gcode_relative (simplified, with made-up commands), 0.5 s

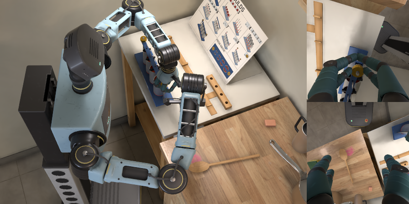R 411 -19 268, 0 0 -100, 0 100 0, 112, tips 19 -66 131, 19 66 131, -19 66 131, -19 -66 131. L 348 205 138, 0 0 -100, -82 -58 0, 0, tips 19 3 128, 19 -7 128, -19 -20 130, -19 19 130. Base. Camera 276 -747 1550, 1 53 -85, 100 -1 0

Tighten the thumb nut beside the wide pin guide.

T1 G91 G1 X-0.2 Y-0.4 Z0.1
T2 G91 G1 X-2.2 Y-2.0 Z-0.8 A0.4 B0.0 C-9.0 S0.0
